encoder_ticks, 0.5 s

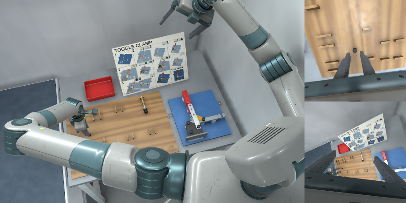R joints 84 -9 -49 70 62 -97 72, 682 221 557, 23 43 -87, -2 -89 -45, 128. L joints 56 82 -99 91 82 -47 -55, 391 641 68, 0 0 -100, -93 -37 0, 32. Torso joints 929. Camera -100 211 1292, 50 8 -86, 13 -99 -1
3006,1940,1492,2840,2757,946,2868,128,2683,2981,917,3087,2982,1515,1422,32,929

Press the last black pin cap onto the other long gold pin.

3007,1940,1492,2838,2757,946,2867,128,2659,2953,909,3052,2985,1547,1419,32,929
